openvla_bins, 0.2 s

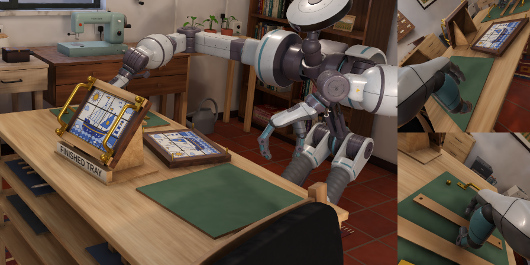R -357 -66 2216, -8 94 32, -83 12 -55, 22, tips 24 29 133, 25 88 135, 8 55 93. L 250 60 1648, -8 94 32, 100 6 6, 66, tips 21 -15 153, 30 -101 155, 5 -101 154. Base. Camera 693, 8 -94 -32

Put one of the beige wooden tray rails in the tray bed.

128 129 128 128 128 128 46 128 128 128 128 128 128 128 128 128 128 128 128 128 128 128 141 128 128 128 128 128 128 128 128 128 128 128 128
